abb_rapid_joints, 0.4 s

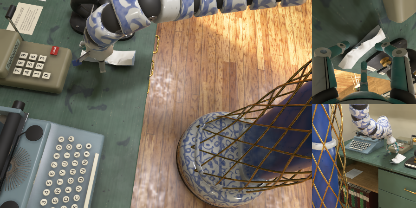R joints -50 8 24 18 23 -35 100, 742 -84 856, 13 -33 -94, 33 -87 35, 67, tips 0 -47 147, 33 19 147, -34 19 146. Torso joints 754. Camera 575 457 1664, -6 -43 -90, -99 -11 12
MoveAbsJ [-50.3,8.1,24.4,17.7,23.5,-35.2,100.1], vmax, fine, tool0;
g_MoveTo 66.9;
Set_thumb [0.0,-47.3,146.9];
Set_index [32.9,19.2,146.6];
Set_middle [-33.9,19.4,146.5];
Set_torso [753.8];

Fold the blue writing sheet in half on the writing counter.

MoveAbsJ [-58.1,7.0,25.1,17.2,15.9,-34.3,99.0], vmax, fine, tool0;
g_MoveTo 52.5;
Set_thumb [0.0,-36.3,146.9];
Set_index [31.3,17.7,146.6];
Set_middle [-31.1,18.4,146.5];
